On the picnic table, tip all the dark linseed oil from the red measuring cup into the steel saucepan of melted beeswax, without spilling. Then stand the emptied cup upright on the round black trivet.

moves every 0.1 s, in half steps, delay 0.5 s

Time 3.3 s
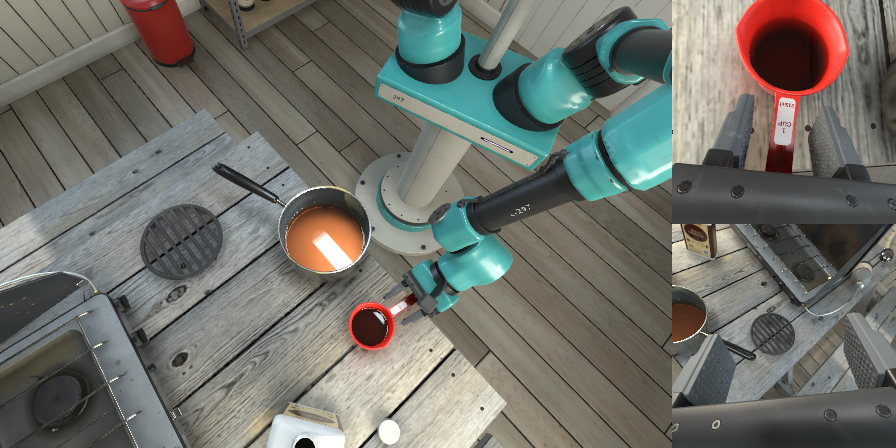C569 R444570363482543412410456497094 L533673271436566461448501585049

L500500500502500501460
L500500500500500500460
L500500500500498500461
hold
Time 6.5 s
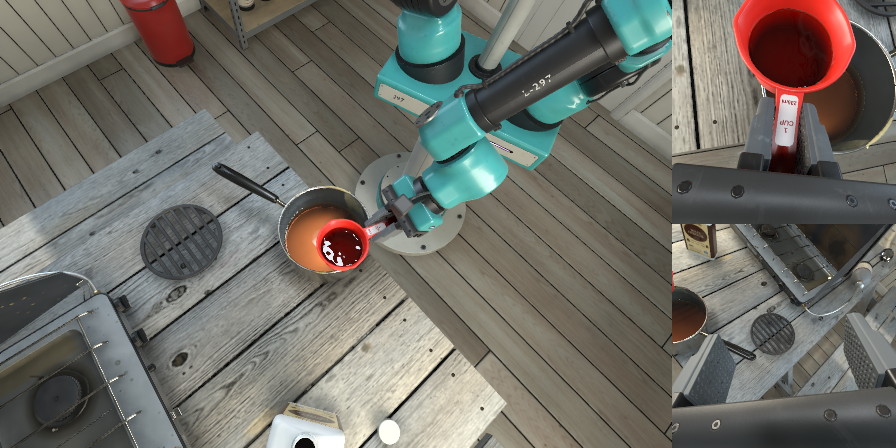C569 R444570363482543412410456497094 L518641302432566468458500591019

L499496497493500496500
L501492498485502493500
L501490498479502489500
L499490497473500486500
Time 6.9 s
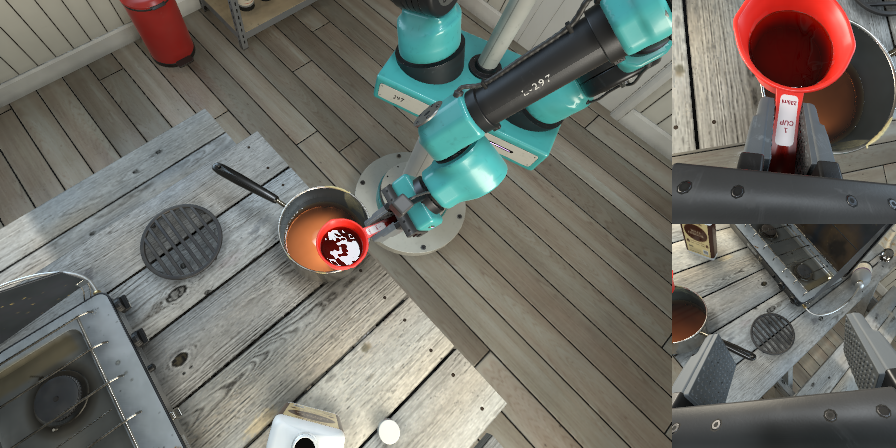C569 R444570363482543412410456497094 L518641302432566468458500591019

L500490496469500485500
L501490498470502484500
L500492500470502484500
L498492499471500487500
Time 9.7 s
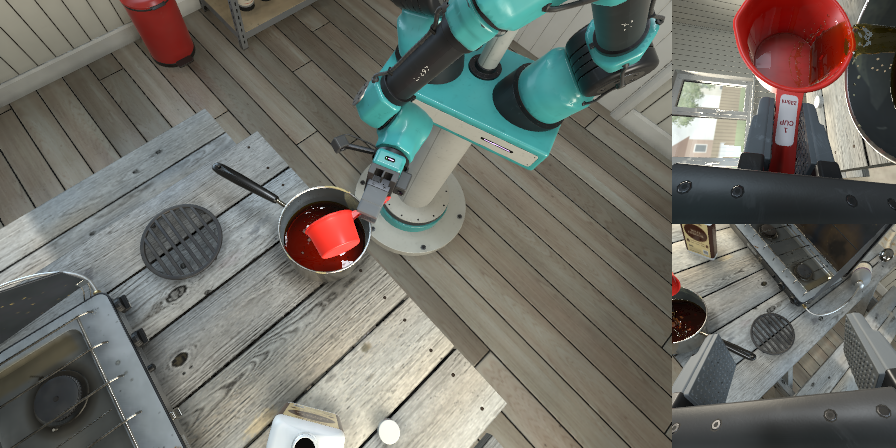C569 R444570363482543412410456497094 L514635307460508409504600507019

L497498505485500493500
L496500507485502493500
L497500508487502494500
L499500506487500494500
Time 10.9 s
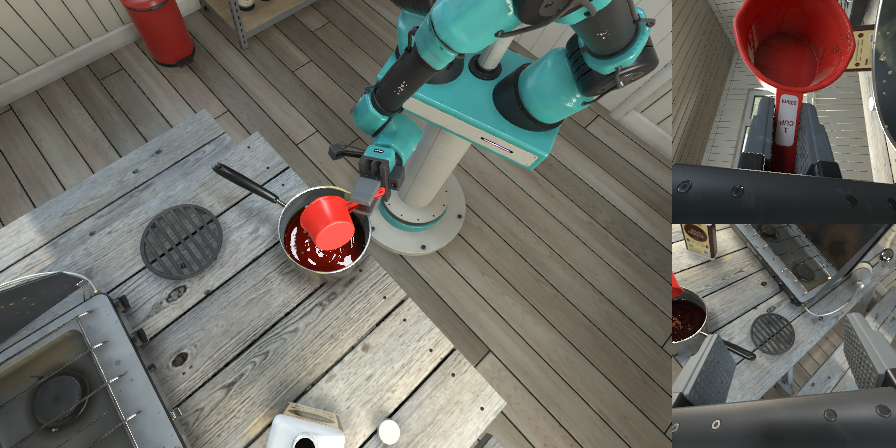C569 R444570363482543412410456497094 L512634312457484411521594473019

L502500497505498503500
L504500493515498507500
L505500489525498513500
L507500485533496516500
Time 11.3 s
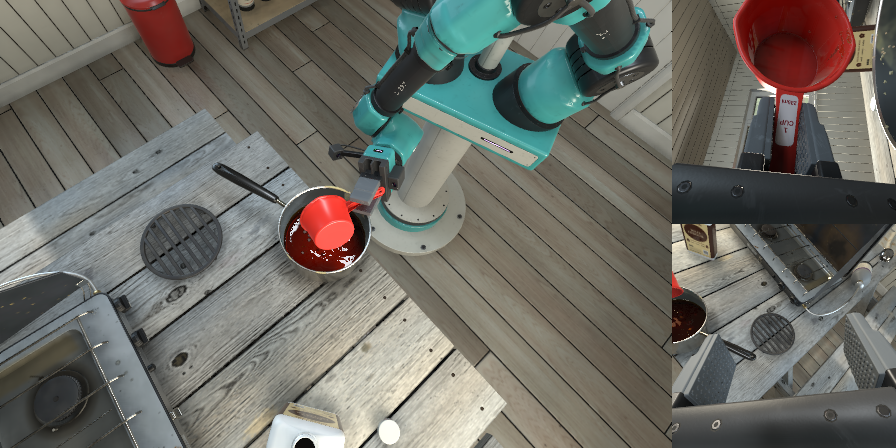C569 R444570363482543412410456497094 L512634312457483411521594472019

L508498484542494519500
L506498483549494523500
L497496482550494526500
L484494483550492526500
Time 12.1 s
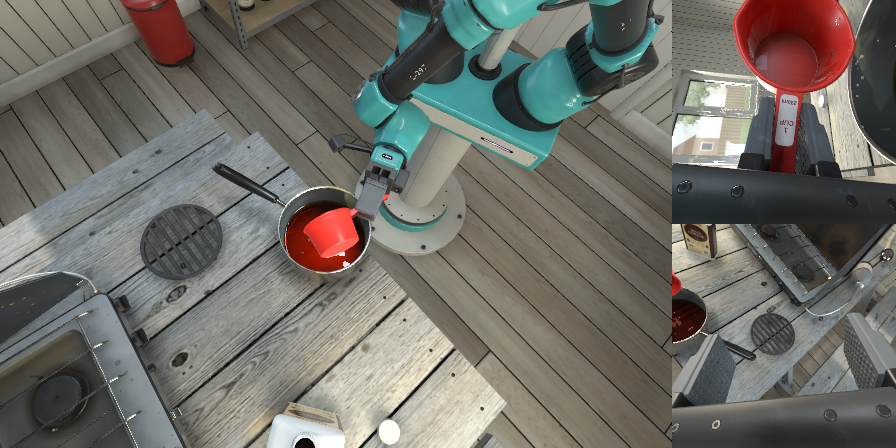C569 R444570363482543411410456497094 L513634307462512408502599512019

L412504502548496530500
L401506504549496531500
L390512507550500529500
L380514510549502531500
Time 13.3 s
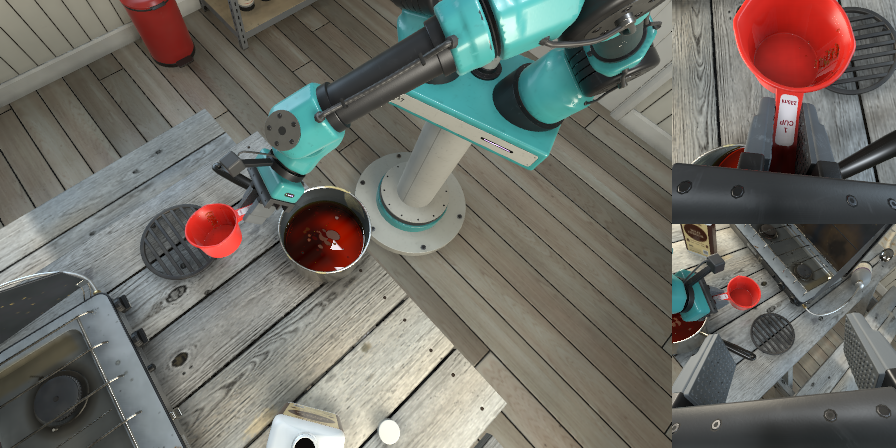C569 R444570363482543412410456497094 L458638309440566456457520588019

L443578505
L462580505500506500500
L479568503
L489562503
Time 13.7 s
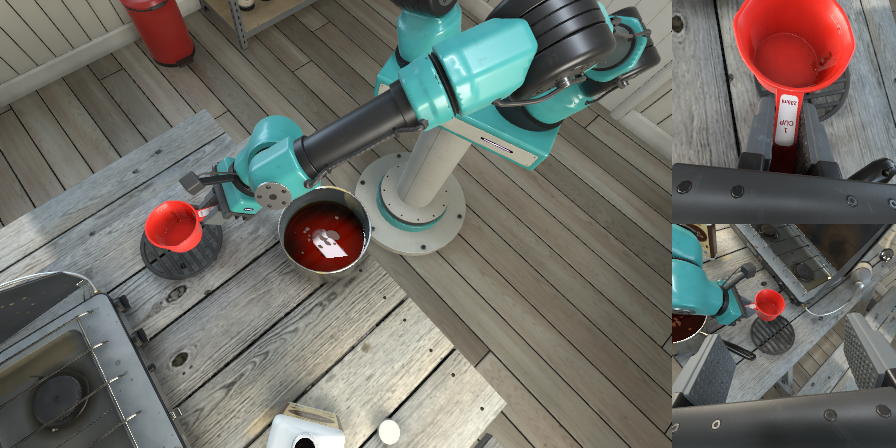C569 R444570363482543412410456497094 L440644311431566472463501593019

L496546502
L499534502
L500516500
hold
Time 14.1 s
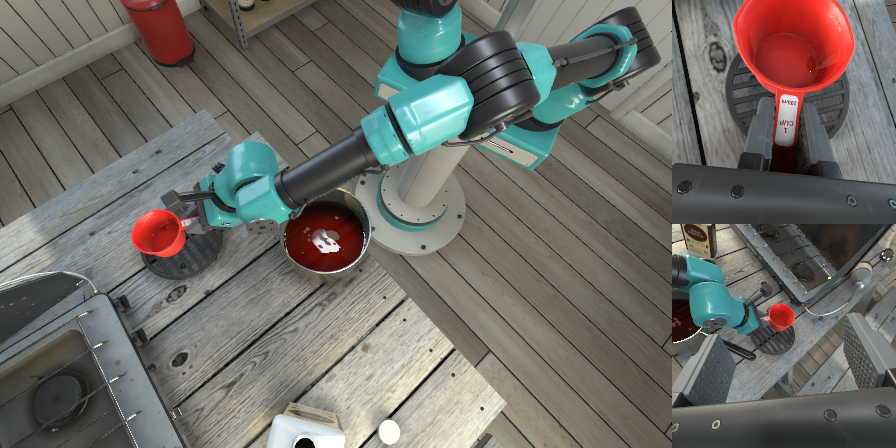C569 R444570363482543412410456497094 L428659311429566476468500595019

hold
hold
hold
L500502500
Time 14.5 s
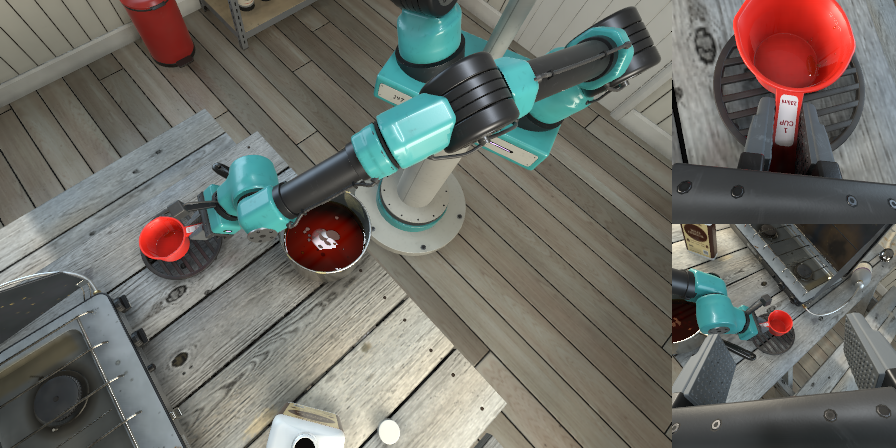C569 R444570363482543412410456497094 L427668312429566476468500595019

L500506500
L500508500
L500510500
L500510500
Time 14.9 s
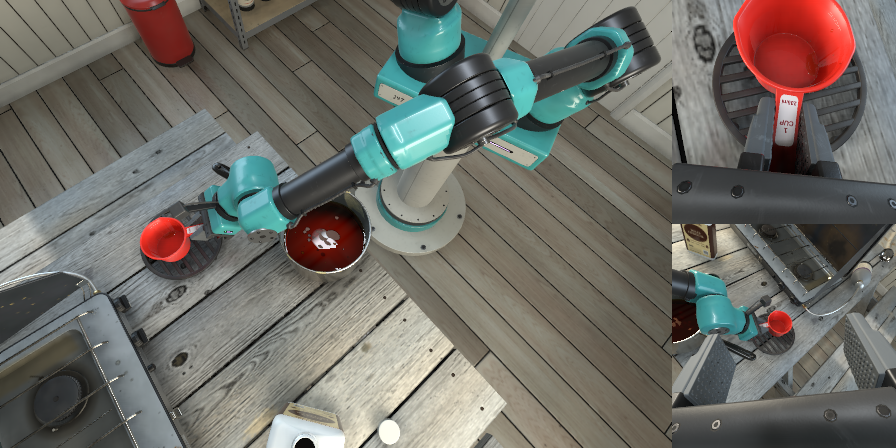C569 R444570363482543412410456497094 L427668312429566476468500595019

L500508500
L500500500
hold
hold
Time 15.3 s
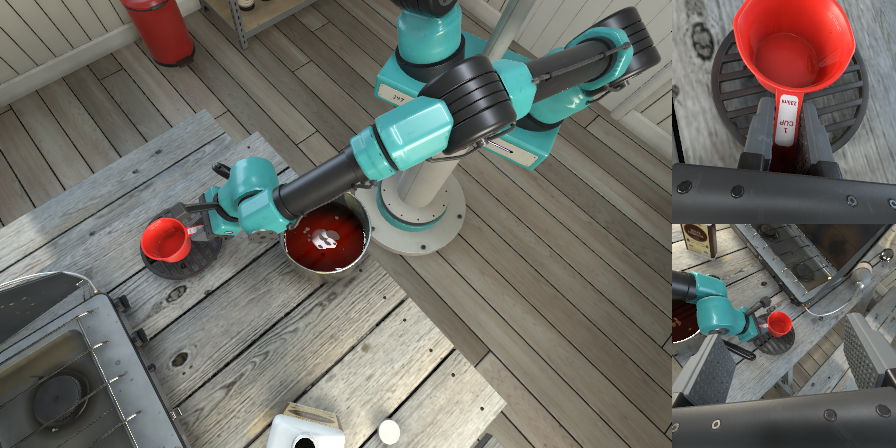C569 R444570363482543412410456497094 L427670312429566476468500595019

hold
hold
hold
hold
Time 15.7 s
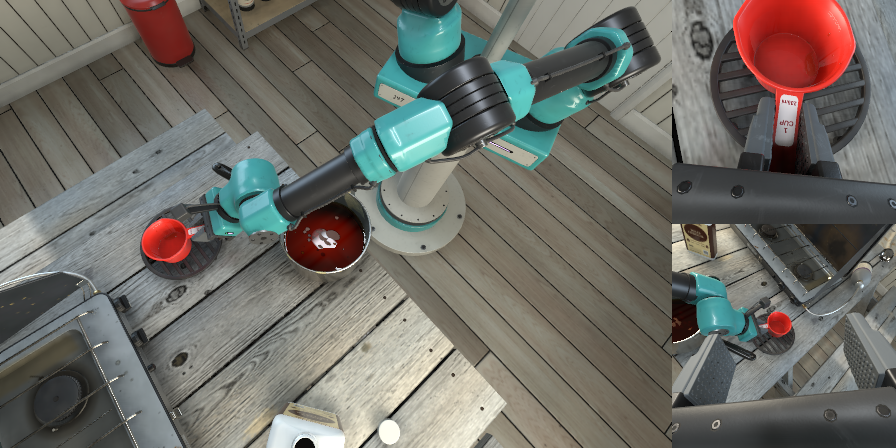C569 R444570363482543412410456497094 L427670312429566476468500595019

hold
L500500500500500500530
hold
hold
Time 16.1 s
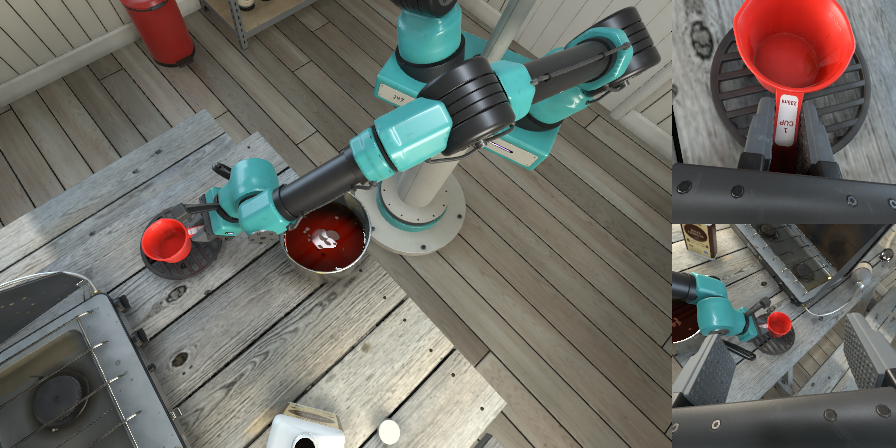C569 R444570363482543412410456497094 L427670312429566476468500595019

hold
hold
hold
L502496501
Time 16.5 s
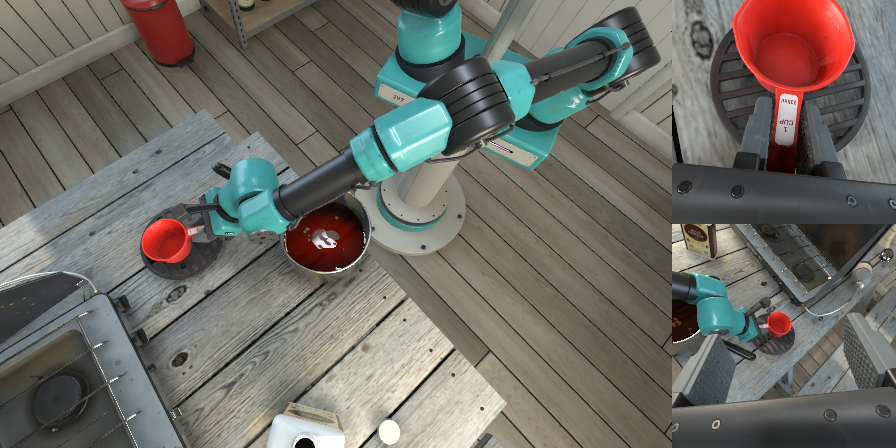C569 R444570363482543412410456497094 L427670312429566476468500595028

L503486502
L510470504
L519452507
L533438511
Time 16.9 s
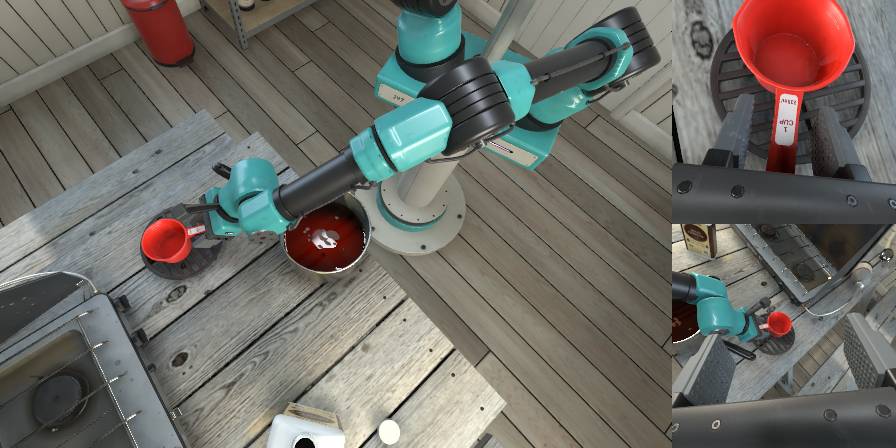C569 R444570363482543412410456497094 L427670312429566476468500595049

L550430517
L562434522
L565444524
L559462523
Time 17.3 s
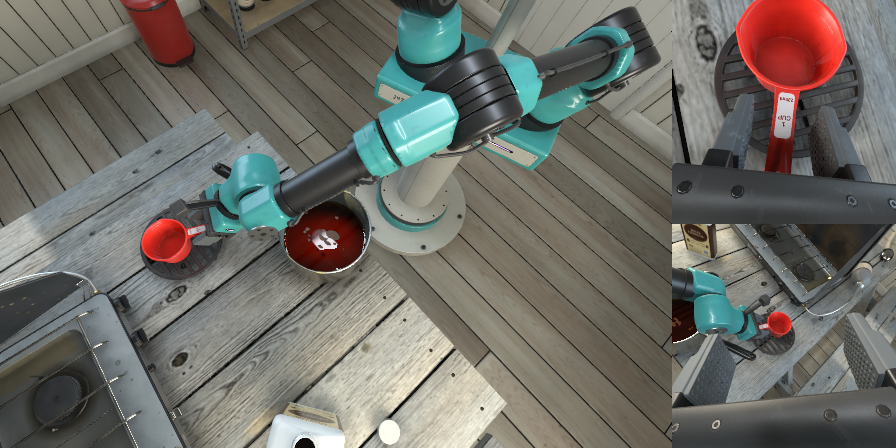C569 R444570363482543412410456497094 L429666312429566476468500595049

L544476516
L529488511
hold
L503500502
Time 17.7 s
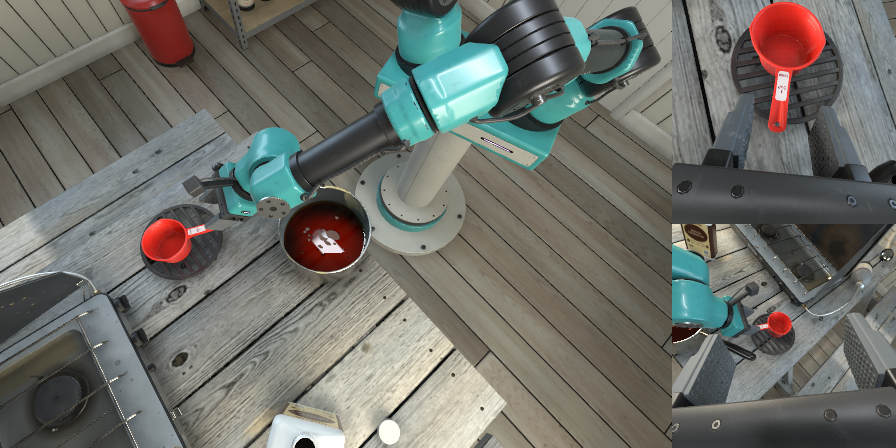C569 R444570363482543411410456497094 L440651316429566476468500595049

hold
hold
hold
hold
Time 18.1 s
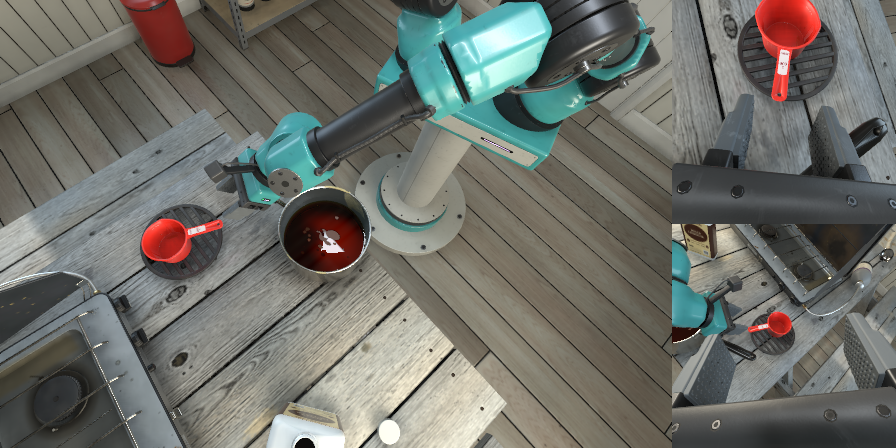C569 R444570363482543411410456497094 L449646319429566476468500595049

hold
hold
hold
hold
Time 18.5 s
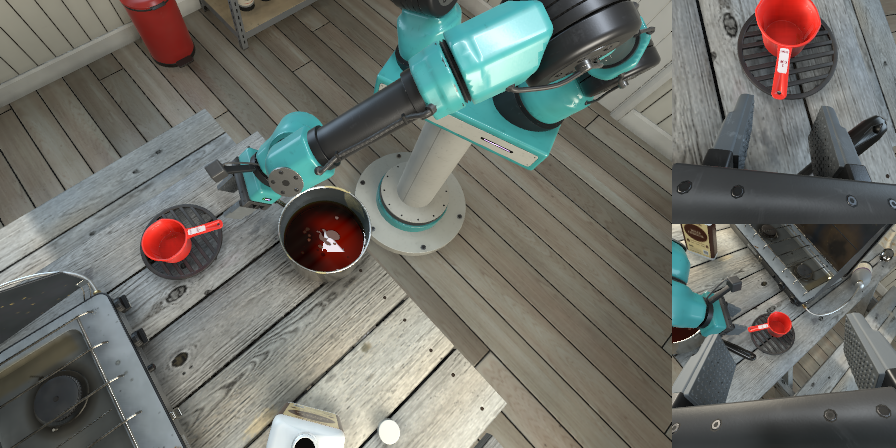C569 R444570363482543412410456497094 L449646319429566476468500595049

hold
hold
hold
hold
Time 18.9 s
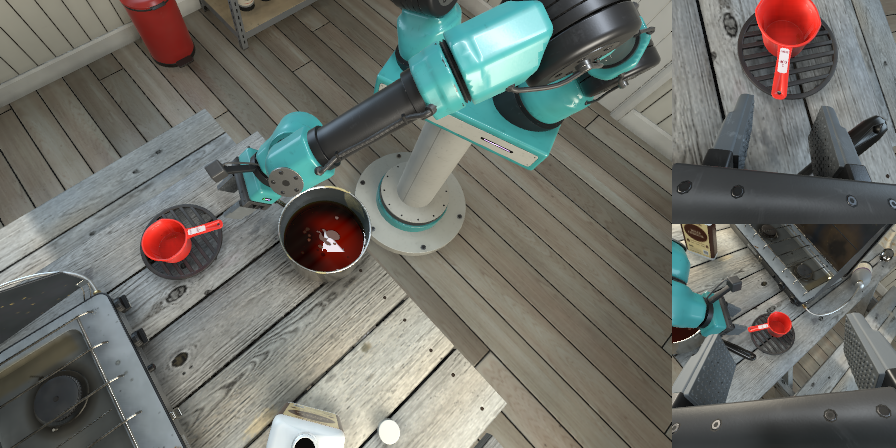C569 R444570363482543412410456497094 L449646319429566476468500595049

hold
hold
hold
hold
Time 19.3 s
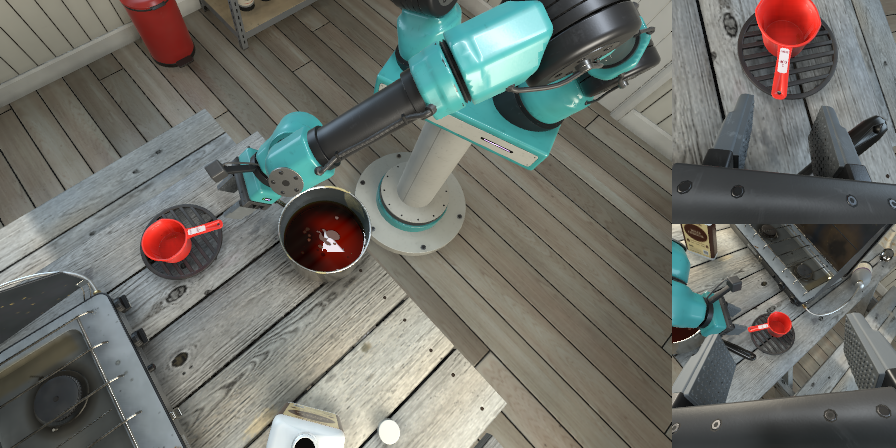C569 R444570363482543412410456497094 L449646319429566476468500595049

hold
hold
hold
hold
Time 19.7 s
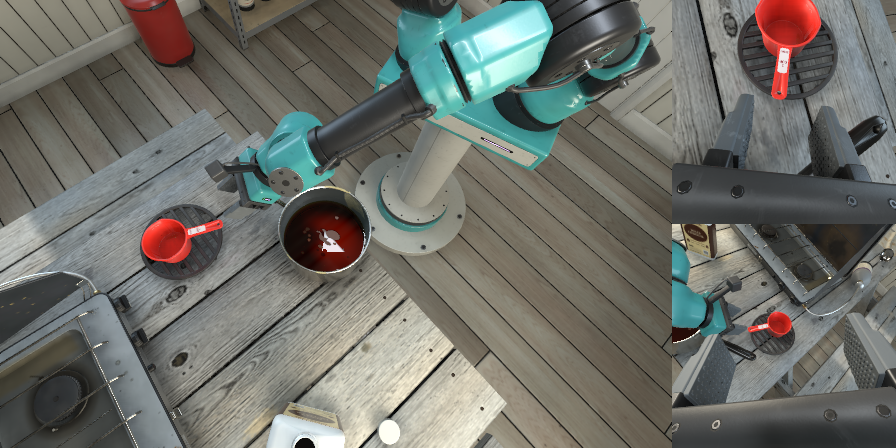C569 R444570363482543412410456497094 L449646319429566476468500595049

done
